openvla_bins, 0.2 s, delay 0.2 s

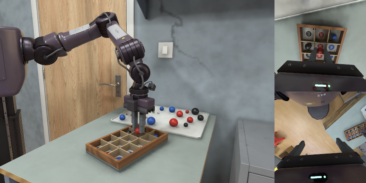R -492 -248 505, -1 98 21, 90 -8 43, 110. L 4 137 703, -1 98 21, 75 15 -65, 23. Base. Camera 336, 1 -98 -21

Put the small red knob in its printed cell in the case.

128 128 128 128 128 128 255 127 129 128 128 128 128 0 128 128 128
